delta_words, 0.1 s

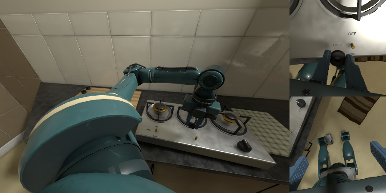R 378 7 4, 0 100 0, 50 0 -87, 110. L 199 322 269, 1 100 1, 88 0 -47, 25. Base. Head 60 34. Camera 486, 0 56 83, 100 0 0

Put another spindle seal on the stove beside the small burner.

R away 1 L right 21 down 18 near 9 cw 1 close 7
